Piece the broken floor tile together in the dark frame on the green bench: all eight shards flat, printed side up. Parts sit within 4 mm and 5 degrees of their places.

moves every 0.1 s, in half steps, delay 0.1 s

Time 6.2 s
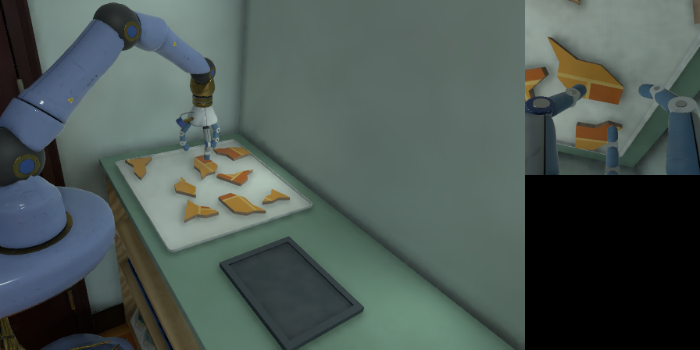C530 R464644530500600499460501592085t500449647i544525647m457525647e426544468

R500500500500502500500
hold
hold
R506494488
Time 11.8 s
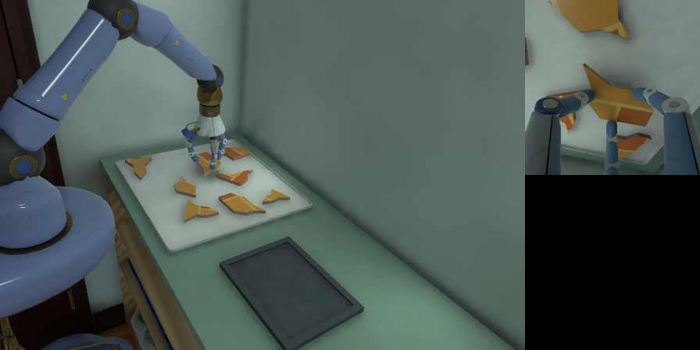C530 R472643510501600499462501593059t500464646i535520647m467517647e428536457

R554484407
R556492403498502500500
R556496405498504500500
R556498405
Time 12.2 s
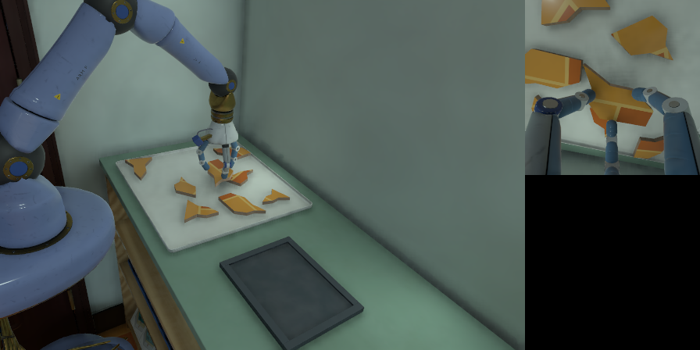C530 R483640491501600500464501593059t500464646i535520647m467517647e432531447

R558498403500504500500
R556500403
R556500405
R558500405498504500500
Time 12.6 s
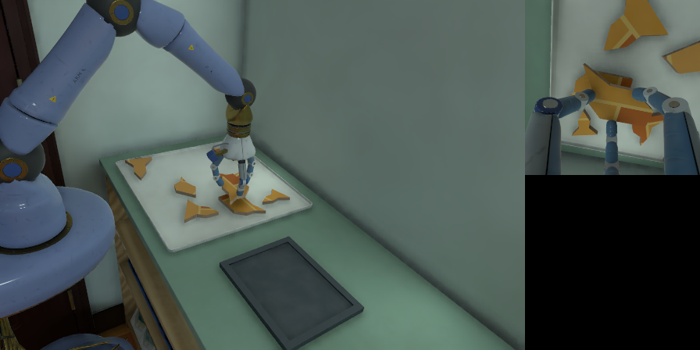C530 R495640471500600500466501594059t500464646i535520647m467517647e437530438

R558500403
R558500403500504500500
R556498403
R556498403500502498500e527516466
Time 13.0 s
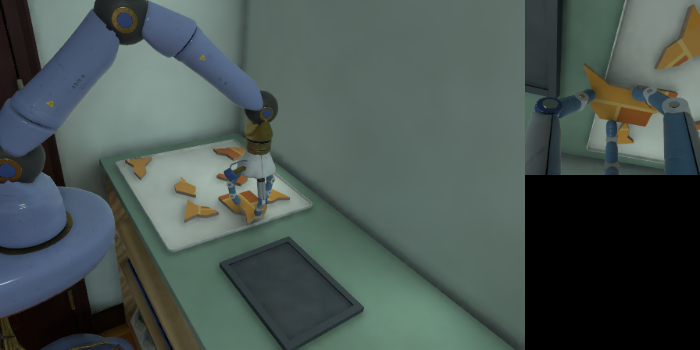C530 R507640450500600499469501595059t500464646i535520647m467517647e443532429

R556498403500504498500
R556500403
R556500405498504500500
R550500415
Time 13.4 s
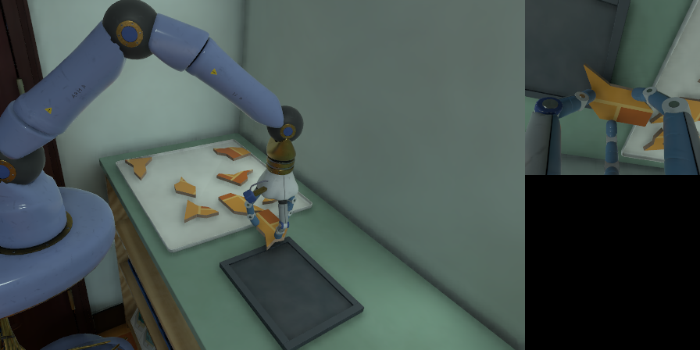C530 R519640429500600500471500596059t500464646i535520647m467517647e449536421

R541500429500502498500
R531502447500502498500
R521504462
R512510478
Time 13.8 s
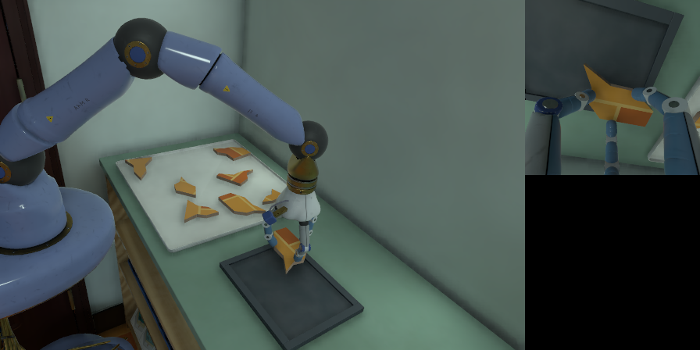C530 R528640413500600499472501596059t500464646i535520647m467517647e455542414

R506512488
R502512496
R500510500
hold
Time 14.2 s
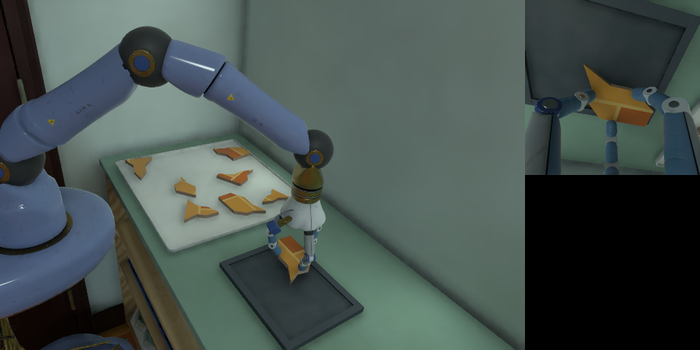C530 R530643410500600499473501596059t500464646i535520647m467517647e457544413

hold
hold
hold
R498498502502496500500
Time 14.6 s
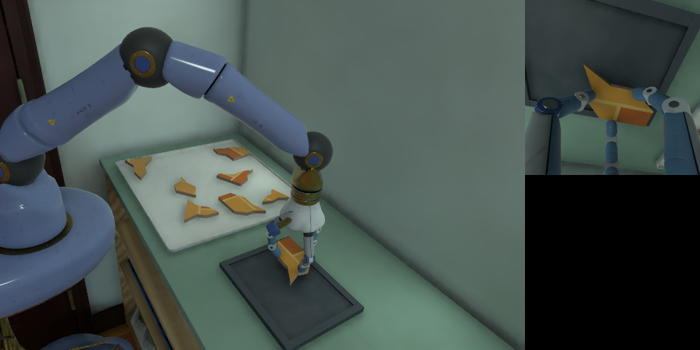C530 R530644410500600499473501596059t500464646i535520647m467517647e457544413

R498498502504494500500
R498502500
R500506500
R500508500
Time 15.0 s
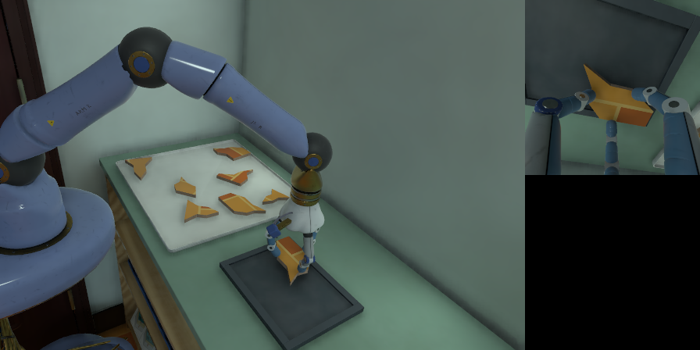C530 R530644411500600501470499595059t500464646i535520647m467517647e457544412

R500508500
R500508500
R500508500
R500506502
